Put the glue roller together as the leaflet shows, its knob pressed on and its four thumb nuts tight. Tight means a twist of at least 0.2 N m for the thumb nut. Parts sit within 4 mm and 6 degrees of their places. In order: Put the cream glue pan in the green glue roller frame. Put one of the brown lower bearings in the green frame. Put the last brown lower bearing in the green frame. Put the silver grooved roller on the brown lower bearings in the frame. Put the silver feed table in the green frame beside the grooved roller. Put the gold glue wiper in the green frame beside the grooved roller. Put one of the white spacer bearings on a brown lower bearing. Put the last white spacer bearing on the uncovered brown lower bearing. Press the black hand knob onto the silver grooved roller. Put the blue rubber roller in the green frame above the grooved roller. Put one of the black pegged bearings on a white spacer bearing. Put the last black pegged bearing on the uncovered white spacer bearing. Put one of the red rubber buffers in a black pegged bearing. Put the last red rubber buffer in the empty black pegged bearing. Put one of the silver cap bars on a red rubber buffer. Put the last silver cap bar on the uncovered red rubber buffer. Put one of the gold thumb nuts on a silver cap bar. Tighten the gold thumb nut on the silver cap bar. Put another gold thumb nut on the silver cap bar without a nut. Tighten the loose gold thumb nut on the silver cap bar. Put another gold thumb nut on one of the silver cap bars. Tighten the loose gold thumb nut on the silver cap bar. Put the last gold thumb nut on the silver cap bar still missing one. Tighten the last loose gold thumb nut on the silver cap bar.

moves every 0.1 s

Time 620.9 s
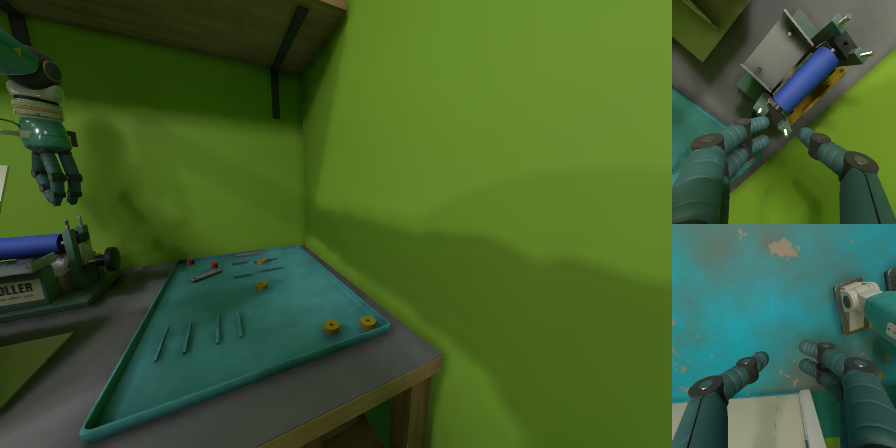C511 R521672134500600500458500591033t500474646i512524647m488524647e538541129 L353504368493600503410492542031t500524645i512476647m488477647e376442293 E546511

L555501529496541499500e510503522
L554509528497541499500e511505523
L553516527498541499500e513506525
L551522527498540499500e516508528
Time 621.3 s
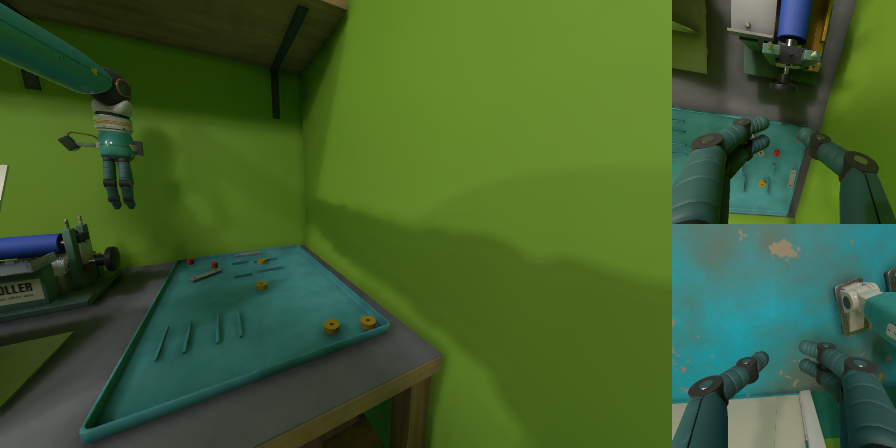C511 R521672134500600500458500591033t500474646i512524647m488524647e538541129 L377509380496600502451496587031t500524645i512476647m488477647e381444303 E546511

L550526528498540499500
L548531527498539499500
L546533525498538498500
L542533523499539498500
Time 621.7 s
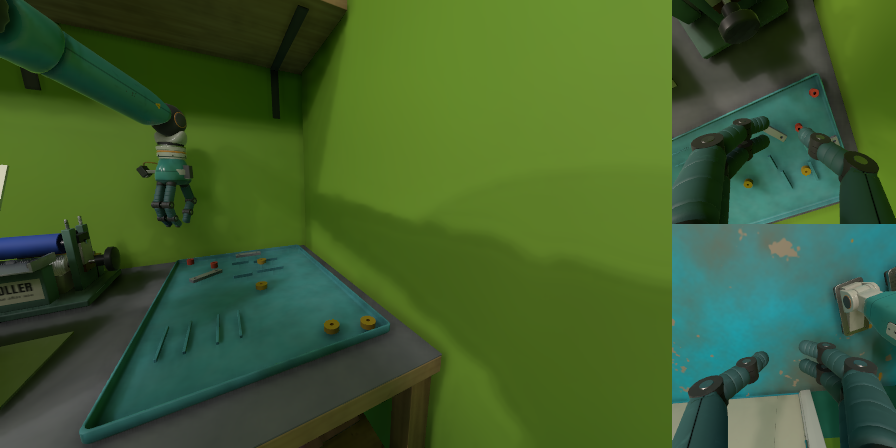C511 R521672134500600500458500591033t500474646i512524647m488524647e539541129 L398523392499600500508500600031t500524645i512476647m488477647e392447317 E546511

L537532520500537499500
L528530515500528499500
L520528511500518499500
L511525506500509499500
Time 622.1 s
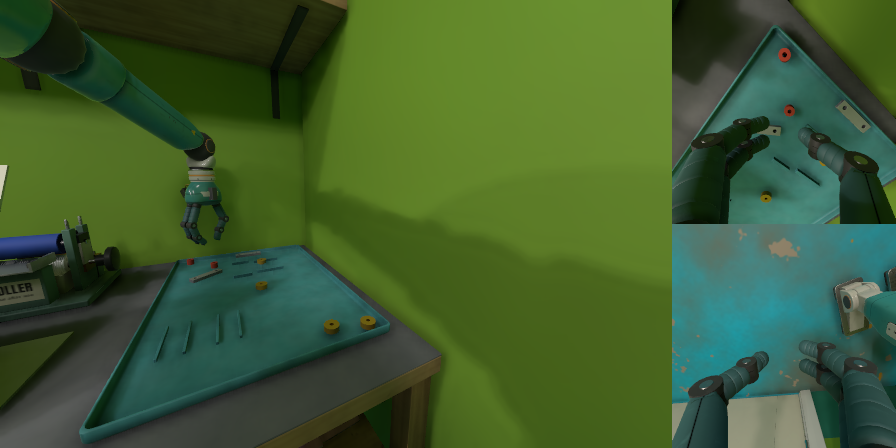C511 R521672134500600500458500591033t500474646i512524647m488524647e539541129 L409536398500600500544500590031t500524645i512476647m488477647e402452327 E546511

L505520502
L501512501
hold
hold
hold
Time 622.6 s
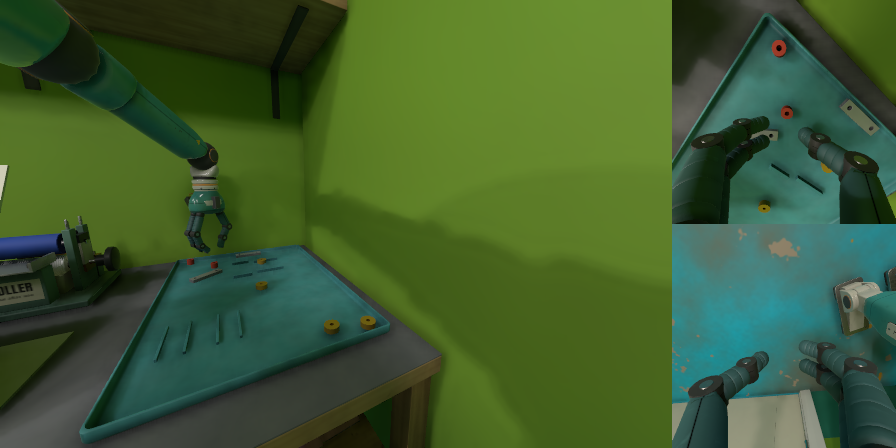C511 R521672135500600500458500591033t500474646i512524647m488524647e539541129 L410540398500600500545500589031t500524645i512476647m488477647e405454329 E546511

L501510501t500498500i500501500m500502500
L502520503t500493498i500506499m500506499
L502524503500500501500t500498500i500502500m500502500
L502522502t500492497i500506498m500506498
